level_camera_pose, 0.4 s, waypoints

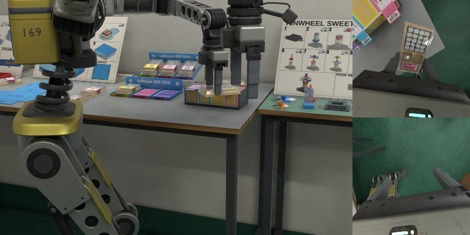R 129 213 924, 0 100 0, 13 0 -99, 110. L 109 337 1439, 0 100 0, 31 0 -95, 56. Base. Camera 435, -1 29 96, 100 2 0
R532553481500600500513500401110 L527584610500600500531500405056 B500500500

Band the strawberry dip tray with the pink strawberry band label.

L529579605500600500580500440053
